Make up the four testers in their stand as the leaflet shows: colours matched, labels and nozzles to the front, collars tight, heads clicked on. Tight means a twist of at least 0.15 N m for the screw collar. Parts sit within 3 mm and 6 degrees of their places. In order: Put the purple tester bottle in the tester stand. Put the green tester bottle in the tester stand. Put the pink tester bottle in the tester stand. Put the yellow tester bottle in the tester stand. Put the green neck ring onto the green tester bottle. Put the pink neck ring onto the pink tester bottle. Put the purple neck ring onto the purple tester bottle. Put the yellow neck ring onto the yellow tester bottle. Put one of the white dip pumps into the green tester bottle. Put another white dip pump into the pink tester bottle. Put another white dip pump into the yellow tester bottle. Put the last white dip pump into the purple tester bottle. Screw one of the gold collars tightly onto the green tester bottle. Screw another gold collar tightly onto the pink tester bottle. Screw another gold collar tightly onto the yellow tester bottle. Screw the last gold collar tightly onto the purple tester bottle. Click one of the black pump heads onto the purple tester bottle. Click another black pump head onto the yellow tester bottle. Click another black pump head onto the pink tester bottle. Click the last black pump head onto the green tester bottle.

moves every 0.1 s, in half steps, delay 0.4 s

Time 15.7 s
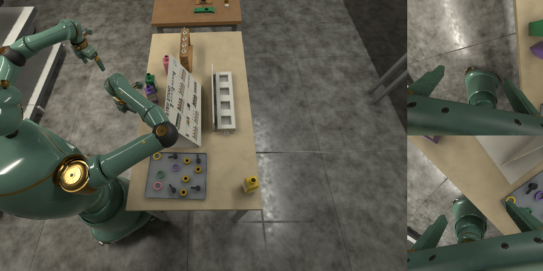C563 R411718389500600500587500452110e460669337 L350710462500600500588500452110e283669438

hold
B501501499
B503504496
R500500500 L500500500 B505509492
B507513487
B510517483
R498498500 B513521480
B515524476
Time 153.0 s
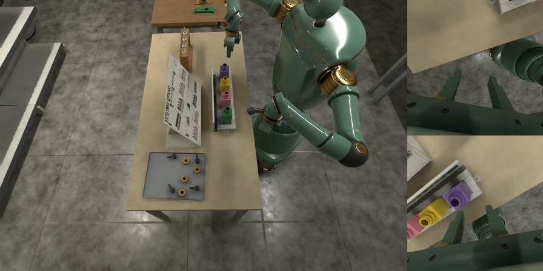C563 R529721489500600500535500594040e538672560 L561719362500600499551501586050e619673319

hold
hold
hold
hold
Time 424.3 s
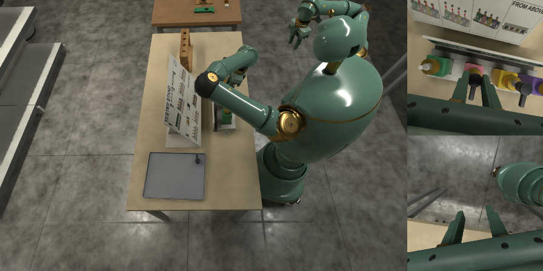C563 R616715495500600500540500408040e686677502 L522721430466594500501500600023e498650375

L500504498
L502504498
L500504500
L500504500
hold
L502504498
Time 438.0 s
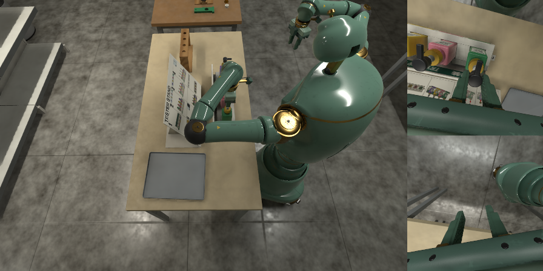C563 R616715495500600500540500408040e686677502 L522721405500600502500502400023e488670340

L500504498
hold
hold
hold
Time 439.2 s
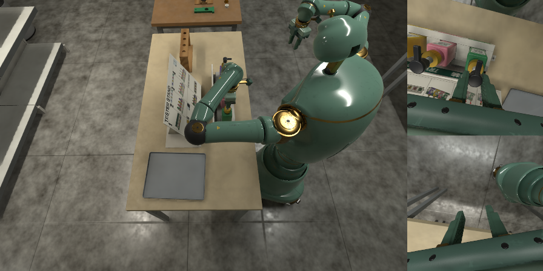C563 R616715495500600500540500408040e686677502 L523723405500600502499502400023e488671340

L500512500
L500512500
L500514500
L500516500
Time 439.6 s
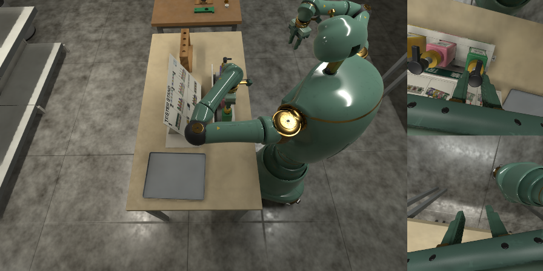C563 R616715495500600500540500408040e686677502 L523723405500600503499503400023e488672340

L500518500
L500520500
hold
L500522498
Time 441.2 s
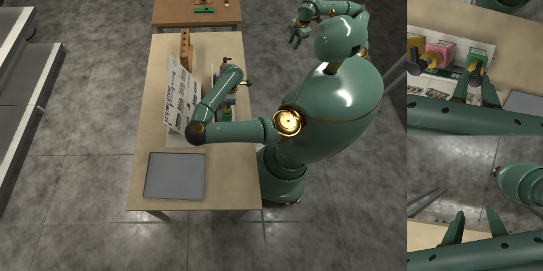C563 R616715495500600500540500408040e686677502 L523724405499600503499503400023e488673340

L500492498
hold
hold
hold
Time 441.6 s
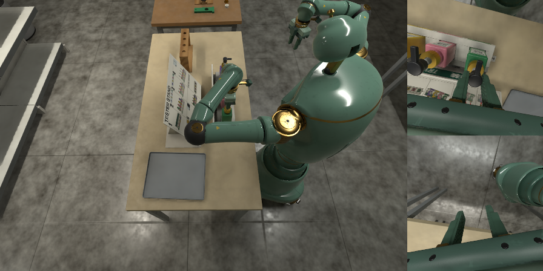C563 R616715495500600500540500408040e686677502 L523724405500600502499502400023e488672340

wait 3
L500502500
L500504500
L502504498
L502504498
hold
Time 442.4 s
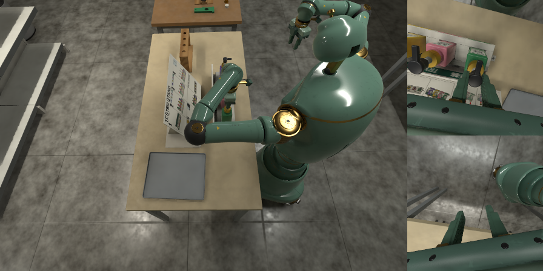C563 R616715495500600500540500408040e686677502 L522723405500600502499502400023e488672340

L500502500
hold
L500502498500500500527
hold
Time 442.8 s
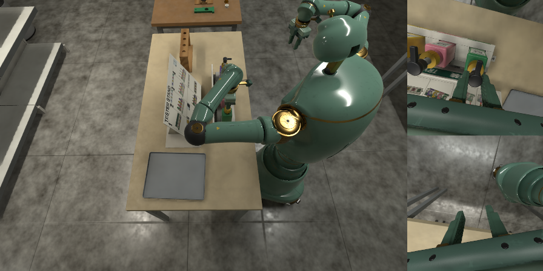C563 R616715495500600500540500408040e686677502 L523724405500600502499502400023e488672340

hold
hold
L502498500
L502490500
L500480500
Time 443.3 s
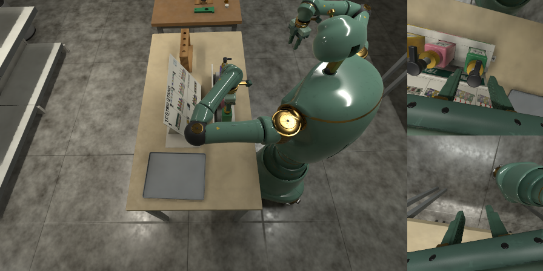C563 R616715495500600500540500408040e686677502 L522724405500600502499502400050e488673340

L500464500
L500450500
L494446492
L486450482
L469466457498500500500
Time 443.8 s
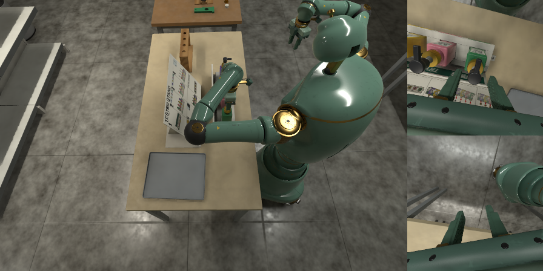C563 R616715495500600500540500408040e686677502 L523721405500600502499502400050e488671340

L453482433
L450490423
L450492421
L452496419
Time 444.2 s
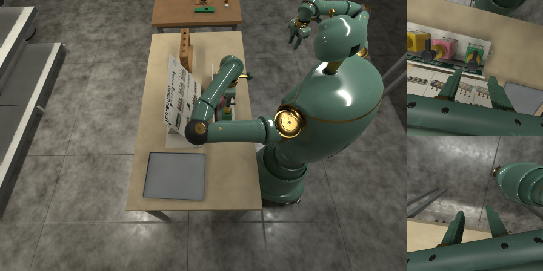C563 R616715495500600500540500408040e686677502 L520710402500600503499503400050e489665337

L452496417496500500500
L450496417
L450496421
L451492427
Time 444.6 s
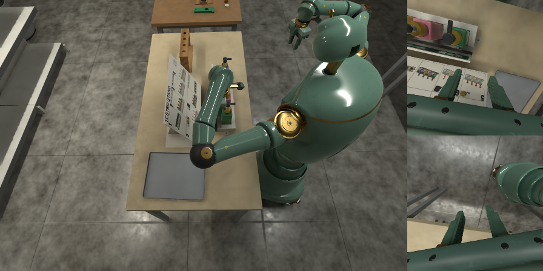C563 R616715495500600500540500408040e686677502 L509708385500600502499502400050e494668318

L457492433
L469494451496500502500
L481496472
L490498488
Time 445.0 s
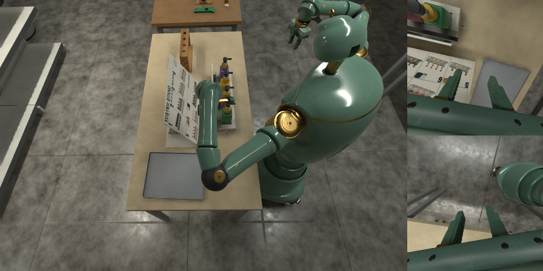C563 R616715495500600500540500408040e686677502 L498707368500600502499502400050e503674300

hold
hold
hold
hold
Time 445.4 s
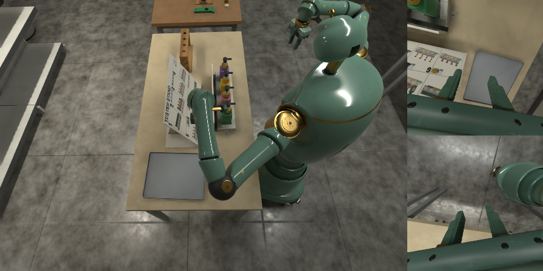C563 R616715495500600500540500408040e686677502 L492705359500600500499500400050e509676293

hold
L500500502
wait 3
L502500498
hold
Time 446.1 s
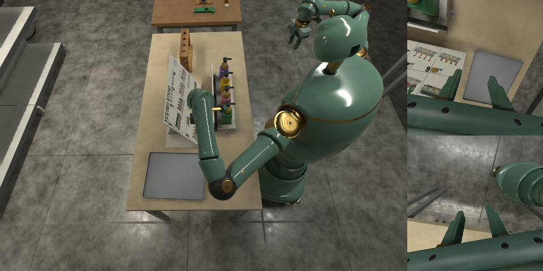C563 R616715495500600500540500408040e686677502 L492706359499600500499500400050e509676294

hold
hold
hold
hold
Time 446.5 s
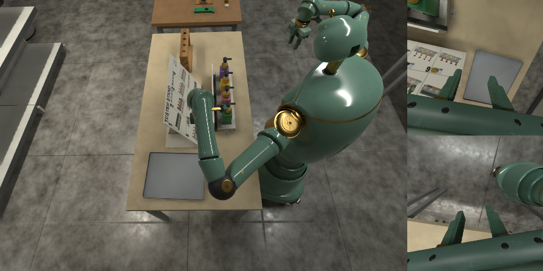C563 R616715495500600500540500408040e686677502 L492706359499600500499500400050e509676294

hold
hold
hold
hold
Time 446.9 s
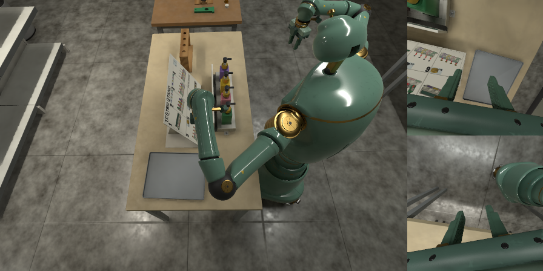C563 R616715495500600500540500408040e686677502 L492706359499600500499500400050e509676293

done
